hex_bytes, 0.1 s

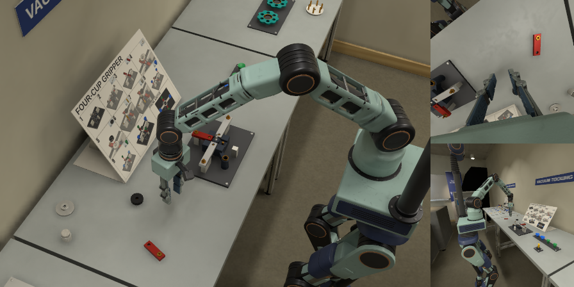R -78 1311 933, 0 100 0, -60 0 -80, 36. Base. Camera 1424, 3 76 65, 100 -4 0

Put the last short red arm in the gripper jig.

87090C8267F780183CBD6800800800
